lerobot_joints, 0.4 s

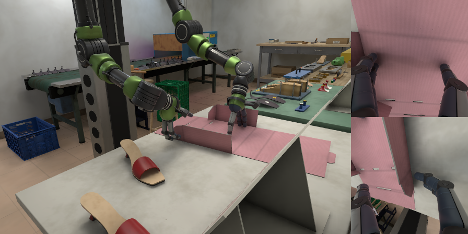R joints 10 -3 78 63 -90 74, 427 -127 847, 2 40 -92, -4 -92 -40, 104, tips 0 -93 136, 12 18 146, -12 37 147. L joints -10 26 42 43 -67 84, 580 67 816, 0 1 -100, 2 -100 -1, 126, tips 0 75 145, 12 -74 146, -12 -74 147. Torso joints 779. Base. Camera 924 -817 1213, -56 76 -34, 81 58 -4
{"right_j1.pos": 10.0, "right_j2.pos": -2.5, "right_j3.pos": 78.2, "right_j4.pos": 62.6, "right_j5.pos": -90.1, "right_j6.pos": 73.6, "right_grip.pos": 83, "right_thumb_x.pos": 0.0, "right_thumb_y.pos": -93.3, "right_thumb_z.pos": 135.5, "right_index_x.pos": 11.5, "right_index_y.pos": 18.3, "right_index_z.pos": 146.5, "right_middle_x.pos": -11.5, "right_middle_y.pos": 37.5, "right_middle_z.pos": 146.7, "left_j1.pos": -9.6, "left_j2.pos": 26.3, "left_j3.pos": 42.0, "left_j4.pos": 43.1, "left_j5.pos": -66.5, "left_j6.pos": 83.7, "left_grip.pos": 100, "left_thumb_x.pos": 0.0, "left_thumb_y.pos": 75.0, "left_thumb_z.pos": 145.0, "left_index_x.pos": 11.5, "left_index_y.pos": -74.1, "left_index_z.pos": 146.3, "left_middle_x.pos": -11.5, "left_middle_y.pos": -74.4, "left_middle_z.pos": 147.1, "t1.pos": 779.0, "forward.pos": 0.0, "left.pos": 0.0, "turn_left.pos": 0.0}

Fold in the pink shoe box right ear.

{"right_j1.pos": 8.3, "right_j2.pos": -9.5, "right_j3.pos": 83.4, "right_j4.pos": 64.3, "right_j5.pos": -85.2, "right_j6.pos": 74.2, "right_grip.pos": 83, "right_thumb_x.pos": 0.0, "right_thumb_y.pos": -93.4, "right_thumb_z.pos": 135.6, "right_index_x.pos": 11.5, "right_index_y.pos": 17.9, "right_index_z.pos": 146.4, "right_middle_x.pos": -11.5, "right_middle_y.pos": 37.3, "right_middle_z.pos": 146.7, "left_j1.pos": -9.5, "left_j2.pos": 26.7, "left_j3.pos": 40.5, "left_j4.pos": 43.6, "left_j5.pos": -65.9, "left_j6.pos": 82.8, "left_grip.pos": 100, "left_thumb_x.pos": 0.0, "left_thumb_y.pos": 73.8, "left_thumb_z.pos": 145.7, "left_index_x.pos": 11.5, "left_index_y.pos": -73.8, "left_index_z.pos": 146.3, "left_middle_x.pos": -11.5, "left_middle_y.pos": -72.0, "left_middle_z.pos": 147.6, "t1.pos": 778.7, "forward.pos": 0.0, "left.pos": 0.0, "turn_left.pos": 0.0}
